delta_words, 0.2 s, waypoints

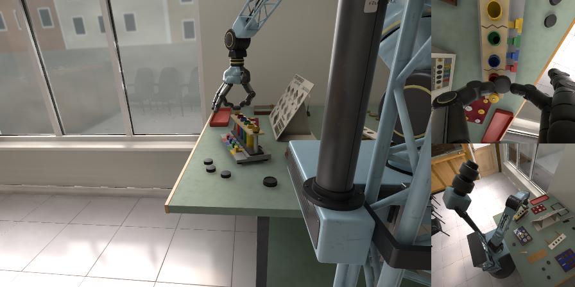R 81 259 1071, -3 100 0, -98 -3 -19, 27, tips 0 -28 158, 30 99 174, 0 23 160, -30 98 175. Base. Camera 441, -2 38 93, 100 5 0

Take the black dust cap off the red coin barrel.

R left 33 down 8 near 27 tipleft 1 close 14t500508496i500496502m500487494r500497501 B500500500
